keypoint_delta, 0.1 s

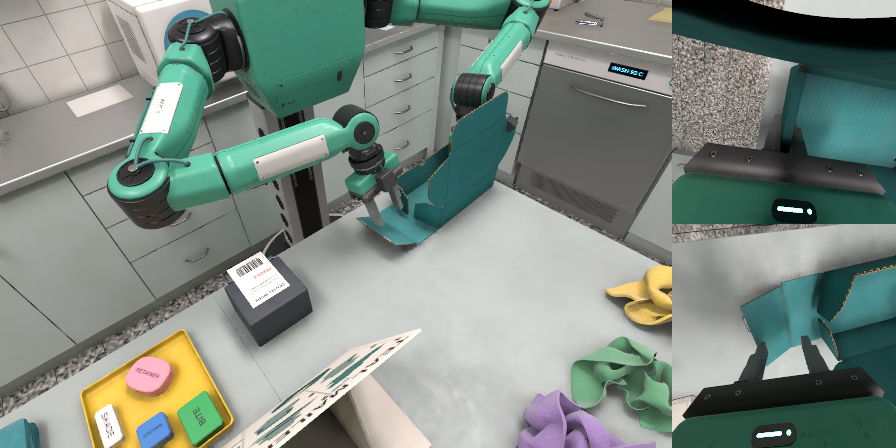R 58 550 611, 28 96 -8, 74 -16 65, 50. L 284 604 814, 7 100 -6, -76 1 -66, 9. Camera 625, -7 68 73, 100 10 0

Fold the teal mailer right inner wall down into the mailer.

R481508483505501504504498503 L499504499506500507499499500
